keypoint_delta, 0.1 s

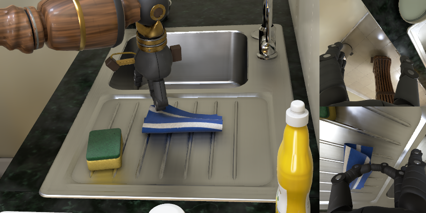R -60 566 958, -3 99 13, -24 -13 96, 0, tips 0 -12 129, 23 89 140, 0 2 130, -23 78 145. L -316 393 1572, 0 100 0, 60 0 -80, 126, tips 0 76 145, 23 -74 147, 0 -74 147, -23 -74 147. Camera 603, -5 51 86, 100 10 0

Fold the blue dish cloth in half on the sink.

R483517504498499501492499499t500504498i500500500m500492495 L500500499500499501500499501
